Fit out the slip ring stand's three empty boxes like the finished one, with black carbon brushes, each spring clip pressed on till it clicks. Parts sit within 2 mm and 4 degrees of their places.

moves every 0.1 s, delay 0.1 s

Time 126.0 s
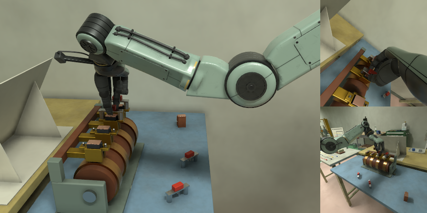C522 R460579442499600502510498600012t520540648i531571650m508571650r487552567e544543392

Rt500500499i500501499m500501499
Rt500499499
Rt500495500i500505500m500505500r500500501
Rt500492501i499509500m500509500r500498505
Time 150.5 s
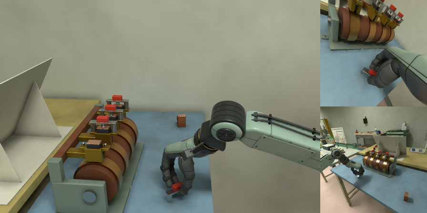C522 R508623407496600495442501581024t519535649i531578650m509578650r487549580e616581377

Rt500504500i500495500m500495500
Rt500504500i500495500m500495500
Rt500504500i500495500m500495500
Rt500504500i500497500m500495500
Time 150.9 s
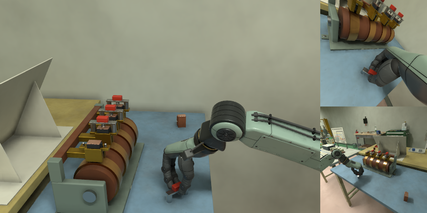C522 R508623407496600495442501581015t520539649i531572650m509572650r487549580e616581377

Rt500503499m499499499
Rt501510497i499496498m499497498r500500498
Rt501516495i498492497m499494497r500500496
Rt502518494m500492496
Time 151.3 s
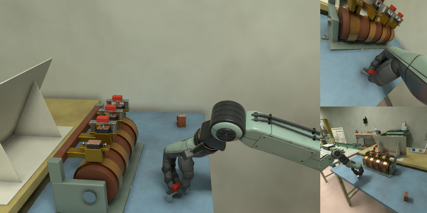C522 R508623407496600495442501582012t520540649i531571650m508571650r487549579e616581377

Ri499491497r500500496
Rm499492497r500500497
Ri499490497r500500497
Rr500500497
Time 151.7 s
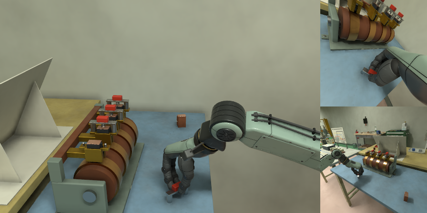C522 R508623407496600495442501581011t520541648i531571650m508571650r487549574e616581377

hold
Rr500501497
hold
R500499500r500501497
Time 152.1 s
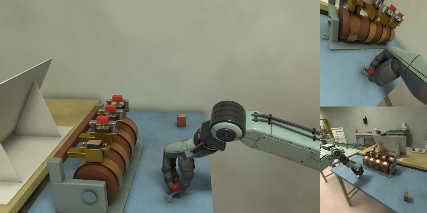C522 R508623407496600495442501581011t520541648i531570650m508571650r487549571e616581377

R500498500
R500497500r500501498
R500497500
R500496500
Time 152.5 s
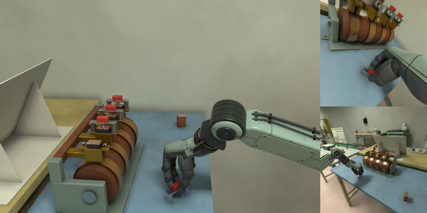C522 R508622407496600495442501581011t520541648i531570650m508571650r487550568e616581377

R500494500
R500492500r500501499
R499489499
R498485498
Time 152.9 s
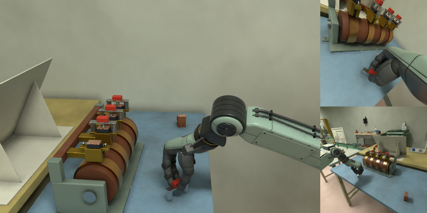C522 R508620407496600495442501581011t520541648i531570650m508571650r487551568e616580377

R497480498
R496477498500501500500
R494476498500502500500
R492477498500503500500
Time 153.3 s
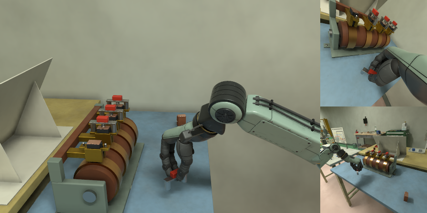C522 R507612406495600496443501582011t520541648i531570650m508571650r487552567e613580377

R491477499499503500500
R489477499499504500500
R488478499500505500500
R488479499500504500500
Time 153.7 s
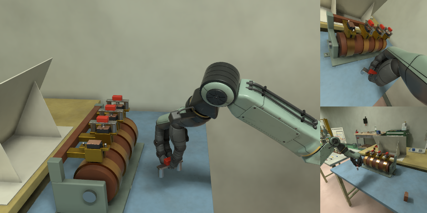C522 R503601405494600495447501585011t520541648i531570650m508571650r487552567e604579378

R487479499500504500500
R487479499500505500500
R486480499499505500500
R485481499500505500500
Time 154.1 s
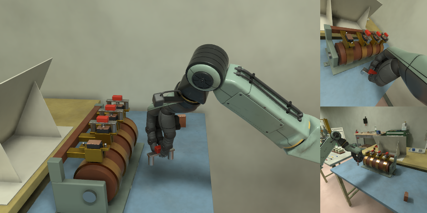C522 R496591405494600495454501589011t520541648i531570650m508571650r487552567e594577378

R484480499500505501500
R483480498500506501500
R483481498501506501500
R481482498501506501500
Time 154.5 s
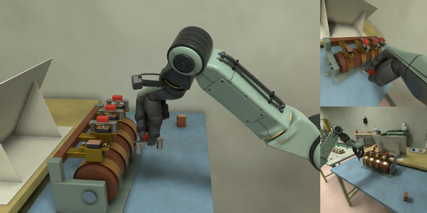C522 R489582404492600496462501592011t520541648i531570650m508571650r487552567e583573378

R480484498501507501500
R480486498501508501500
R480489499501508501500
R478492499500510500500
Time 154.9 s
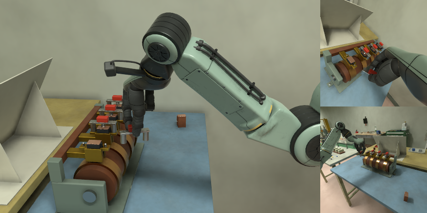C522 R480576403490600499472499596011t520541648i531570650m508571650r487552567e571568376

R477495498500513499500
R476496498501515499500
R475497498501517498500
R475497499501516498500t501516495i497490496m500492496
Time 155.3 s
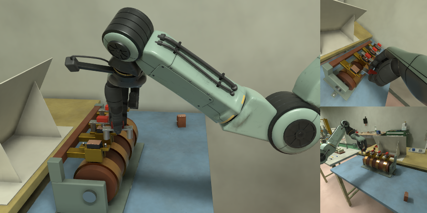C522 R470574403492600501493498600011t520541648i531570650m508571650r487552567e559560374

R476497499500513499500
R478499499500509499500
R482501500500504500500
R486503500
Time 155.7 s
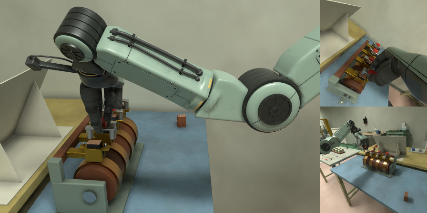C522 R461574402495600503510498599011t519541648i530570650m508571649r487552567e545547373

R491504500
R495503500
hold
hold
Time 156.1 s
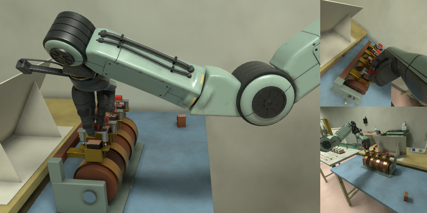C522 R456575402495600503511498599011t519541648i530570650m508570649r487552567e543544373

hold
hold
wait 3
R500501501499501500500
R500503501498501500500
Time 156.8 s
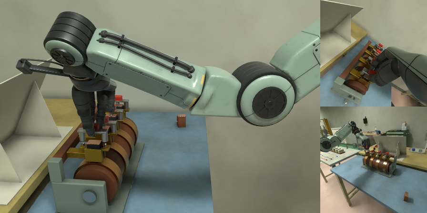C522 R456575402494600503511498599011t519541648i530570650m508570649r487552567e543544373

R500503501
hold
R500501500
hold
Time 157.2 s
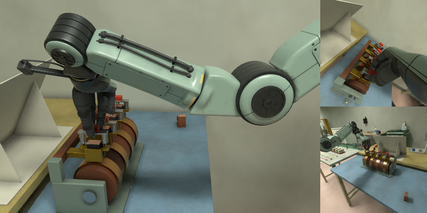C522 R456577402494600501511500599011t519541648i530570650m508570649r487552567e543544373

R500501500
R500502500
R500503500
hold
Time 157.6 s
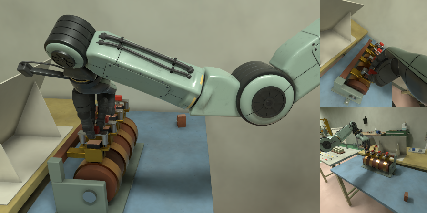C522 R456578402494600501511500599011t519541648i530570650m508570649r487552567e543544373

hold
R501500500
hold
hold
hold
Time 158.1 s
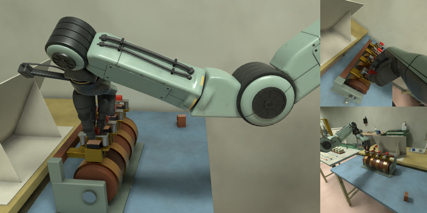C522 R456578402494600501511500599011t519541648i530570650m508570649r487552567e543544373

R500500499t502522493i499488496m499490496
R500501499t502523491m499489495
R500502500t502524491i498487495
R500502500i498487495
R500502500
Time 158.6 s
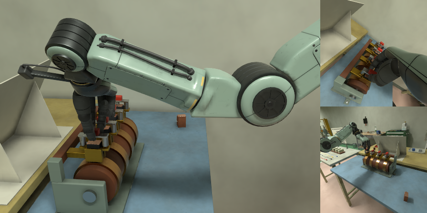C522 R456579402494600501511500599010t519541648i530570650m508571649r487552567e543544373

R500502500
R500502500
R500502500
R500504500
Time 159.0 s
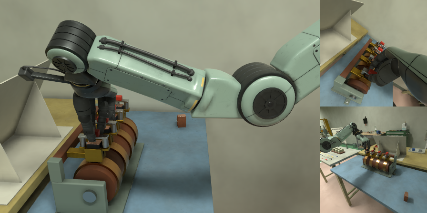C522 R456579402494600501512500599010t519541648i531570650m508571649r487552567e543545373

R500505500
R500506500
R500507499
hold
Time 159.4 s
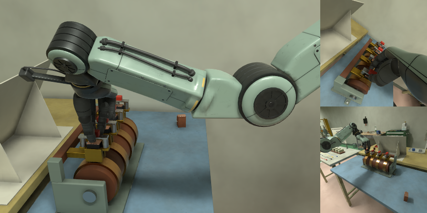C522 R456580402494600501512500599010t519541648i531570650m508571649r487552567e543545373

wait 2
R500504500
R500502500
R500500499
R500498499
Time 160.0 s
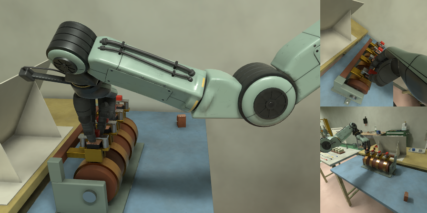C522 R456580402494600501512500599010t519541648i531570650m508571649r487552567e543545373

R500497499
hold
R500496500
R500495500
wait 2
